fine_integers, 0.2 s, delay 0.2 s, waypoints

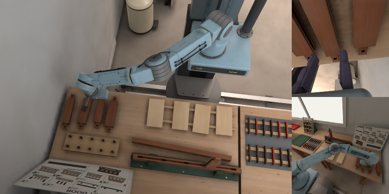R 441 -569 62, -1 0 -100, 6 -100 0, 42. Base. Camera 941 -208 1287, -40 -8 -91, -14 99 -2
44147,-56893,6152,-31384,-893,177,4211,0,0,0

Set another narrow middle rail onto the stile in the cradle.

44146,-56893,5456,-31474,-871,194,4213,1,43,1
